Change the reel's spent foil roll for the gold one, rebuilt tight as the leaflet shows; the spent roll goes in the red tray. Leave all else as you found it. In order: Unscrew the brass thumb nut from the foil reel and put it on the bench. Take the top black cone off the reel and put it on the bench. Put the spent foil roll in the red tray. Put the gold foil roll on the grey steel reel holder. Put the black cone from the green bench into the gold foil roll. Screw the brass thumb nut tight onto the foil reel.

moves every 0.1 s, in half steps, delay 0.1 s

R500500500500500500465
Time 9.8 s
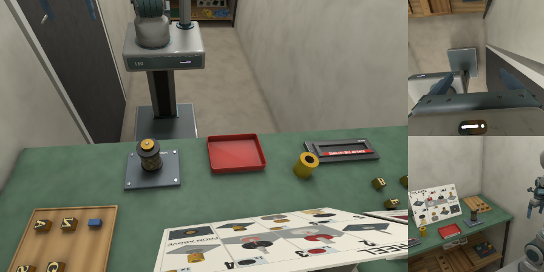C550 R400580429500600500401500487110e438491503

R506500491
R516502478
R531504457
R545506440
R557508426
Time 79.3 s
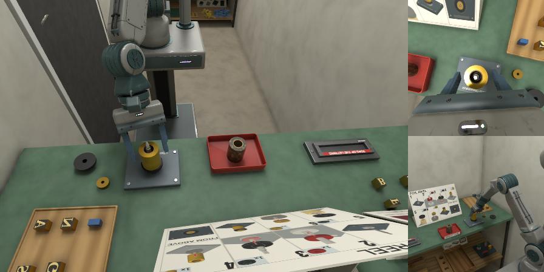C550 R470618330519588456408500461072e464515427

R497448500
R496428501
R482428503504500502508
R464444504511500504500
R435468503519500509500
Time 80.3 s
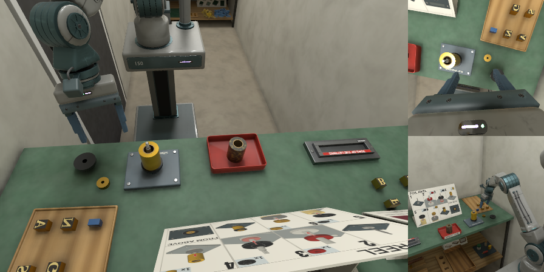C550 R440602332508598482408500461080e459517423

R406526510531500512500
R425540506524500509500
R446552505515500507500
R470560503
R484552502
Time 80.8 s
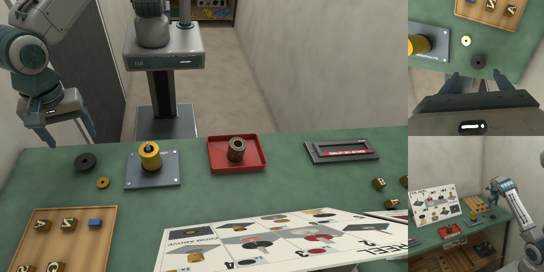C550 R424611334500600500408500461080e454528414

R494536502
R497520500
R500510500
R500504500
hold
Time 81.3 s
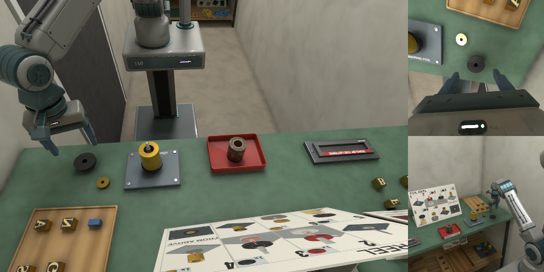C550 R422618334500600500408500461080e453531411

hold
hold
R500514500500500500496
R500530500
R501552502
R500562500
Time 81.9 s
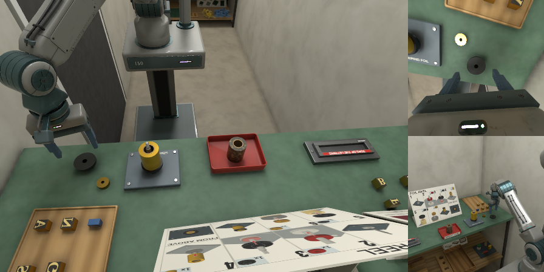C550 R422622334500600500408500461076e453532411

R500560500
R498550497
R499534498
R500520500
R501510502
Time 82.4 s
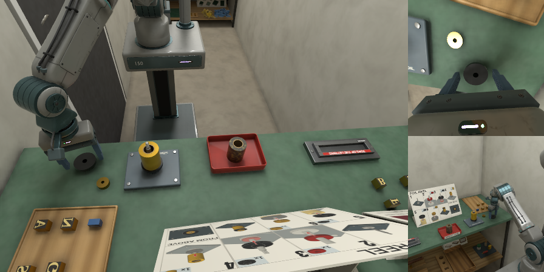C550 R422635334500600500408500461076e452538407

R503506500
hold
hold
R500498500500500500474
hold
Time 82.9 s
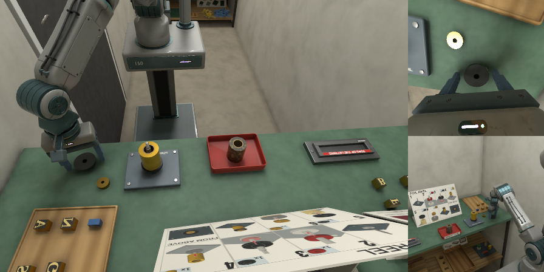C550 R423636334500600500408500461074e452538407

hold
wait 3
R500482500
R500460500e509486508
R498430501
R502410503
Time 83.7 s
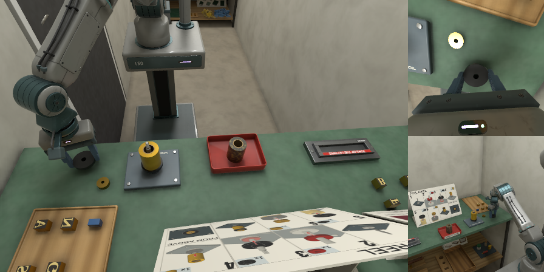C550 R422632334500600500408500461055e453536408

R508396501
R522396499
R545406497
R566418496
R586442496
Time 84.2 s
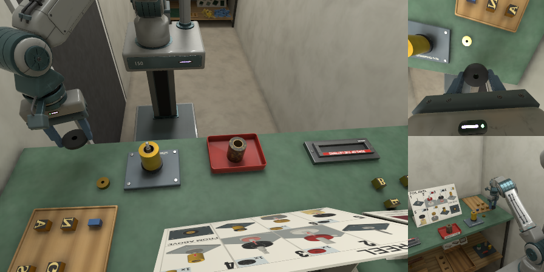C550 R427608334500600500408500461055e455527414

R600464494
R605484495
R605494495e552506506
R605498495
R600500494
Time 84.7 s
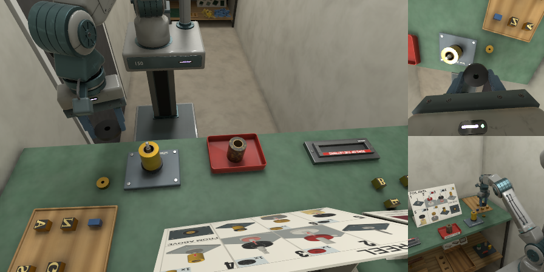C550 R454599332500600500408500461055e468525418

R580502493
R554506495
R530512497
R514516499
R504512499
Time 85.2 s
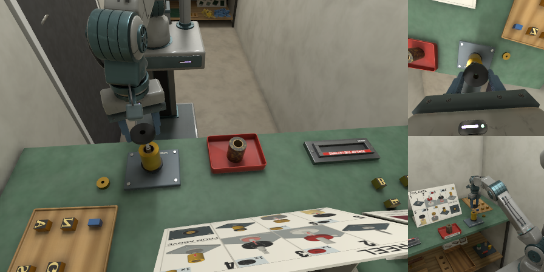C550 R469600331500600500408500461055e473527418

R502508499
hold
hold
hold
R498512501
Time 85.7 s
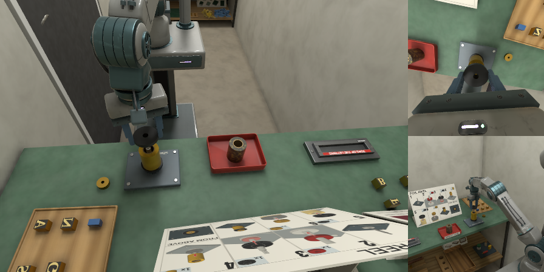C550 R470602331500600500408500461055e474528417

R498526501
R498534501
R498534501
R500530500
R500528500
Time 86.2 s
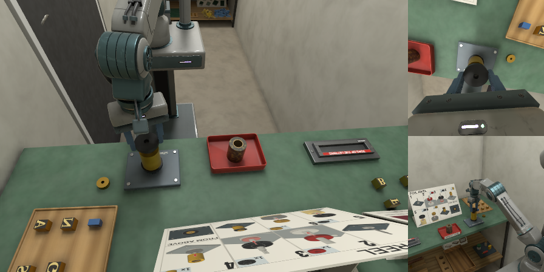C550 R470610331500600500408500461055e474530416

R500522500
R500520500
R500514500
R500508500
R500504500
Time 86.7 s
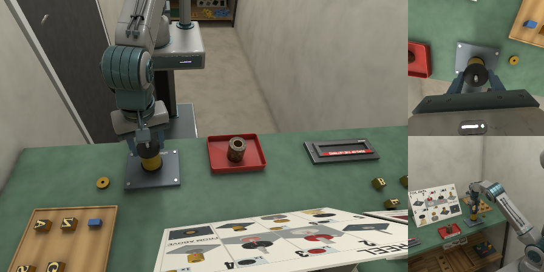C550 R470614331500600500408500461054e475531416

hold
hold
R500500500
hold
hold
hold
R500500500500500500521
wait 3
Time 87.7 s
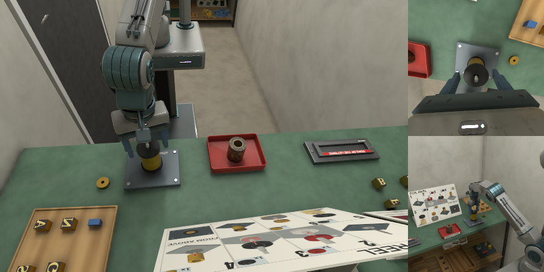C550 R470614331500600500408500461075e475531416

R500494500
R500478500
R496458501500500500476
R486440498
R467442489
R439462478
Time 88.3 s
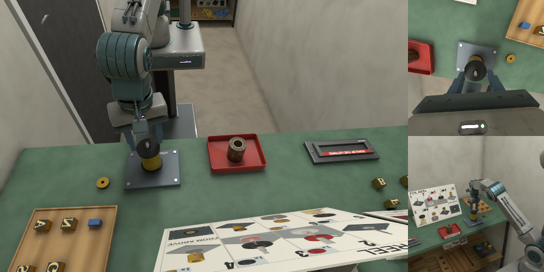C550 R469606331500600500408500461052e473529417

R413486470
R398502463
R400520462
R411544466
R432566475
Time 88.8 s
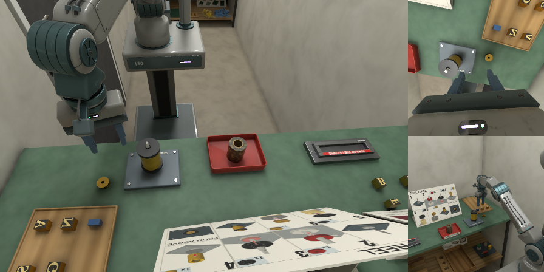C550 R448603323500600500408500461051e461534410

R459574485
R481568491
R495548496
R499528498
R502512499
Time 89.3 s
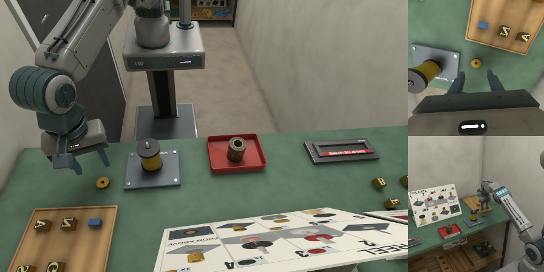C550 R438619319500600500408500461051e455544404

R500506500
R500504500
hold
hold
hold
hold
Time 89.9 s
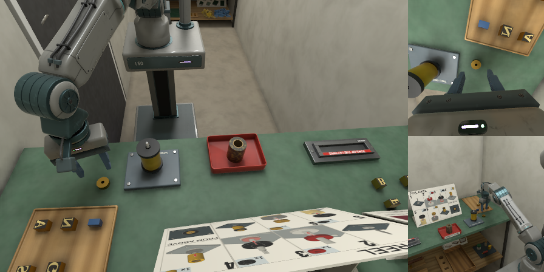C550 R438621319500600500408500461051e455544404

R500512500500500500496e508508497
R500528500
R500552500
R500562500
R499558498
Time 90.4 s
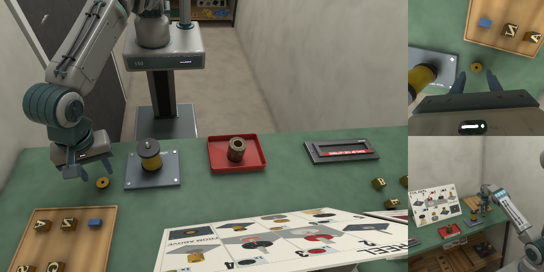C550 R438628319500600500408500461047e456546403

R500544497
R502530499
R502518499
R500510500
R499506498
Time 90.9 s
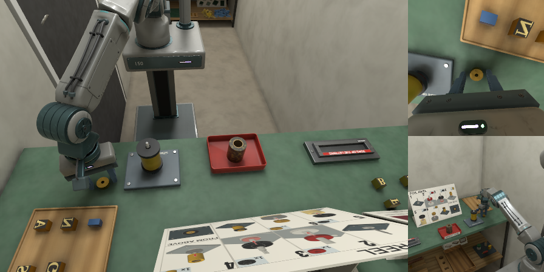C550 R438637319500600500408500461047e456552401

R498504501
hold
hold
R502498499500500500472
hold
